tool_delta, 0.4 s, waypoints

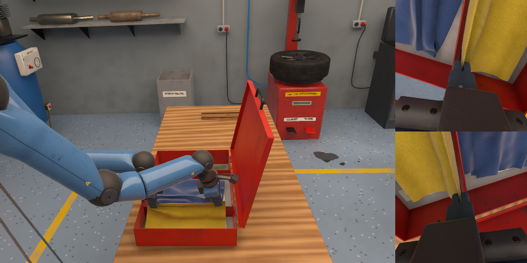R 45 741 875, 24 95 22, 2 -24 97, 3. L -195 747 882, 1 97 23, -3 23 -97, 3. Base. Camera 834, -2 45 89, 100 4 0

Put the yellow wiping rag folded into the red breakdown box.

R500464497525499494501 L500533497475500500499 B500500500
